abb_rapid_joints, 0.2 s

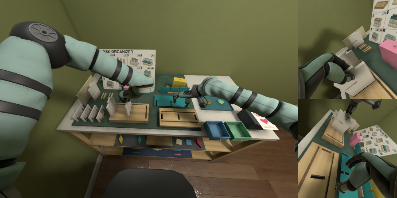R joints 59 62 -57 101 101 -58 1, 509 -171 912, 0 0 -100, 50 87 1, 54, tips 12 6 104, 17 73 105, 3 73 105. L joints 116 31 -118 97 -120 106 -38, 493 141 951, 22 7 -97, 1 -100 -7, 3, tips 13 -31 105, 18 -46 106, 4 -47 106. Torso joints 256. Base. Camera 135 2 1380, 66 3 -75, 4 -100 -1
T_ROB_R: MoveAbsJ [58.7,62.4,-56.5,101.3,101.3,-58.3,1.0], vmax, fine, tool0;
T_ROB_R: g_MoveTo 54.4;
T_ROB_R: Set_thumb [12.4,5.8,104.2];
T_ROB_R: Set_index [17.4,72.7,105.1];
T_ROB_R: Set_middle [2.9,72.9,105.2];
T_ROB_L: MoveAbsJ [116.1,30.6,-118.3,96.7,-120.4,105.9,-37.8], vmax, fine, tool0;
T_ROB_L: g_MoveTo 2.8;
T_ROB_L: Set_thumb [13.1,-31.1,104.7];
T_ROB_L: Set_index [18.4,-46.4,105.6];
T_ROB_L: Set_middle [3.6,-46.7,105.6];
Set_torso [256.5];
Set_base [0.0,0.0,0.0];

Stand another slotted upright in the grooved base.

T_ROB_R: Set_thumb [12.6,6.1,104.2];
T_ROB_R: Set_index [17.5,72.0,105.5];
T_ROB_R: Set_middle [3.1,72.4,105.2];
T_ROB_L: MoveAbsJ [115.8,30.3,-118.3,96.1,-120.1,106.2,-37.6], vmax, fine, tool0;
T_ROB_L: g_MoveTo 0.0;
T_ROB_L: Set_thumb [12.4,-46.9,98.8];
T_ROB_L: Set_index [17.2,-36.4,101.7];
T_ROB_L: Set_middle [3.9,-40.8,102.9];
Set_base [0.2,-0.1,0.0];
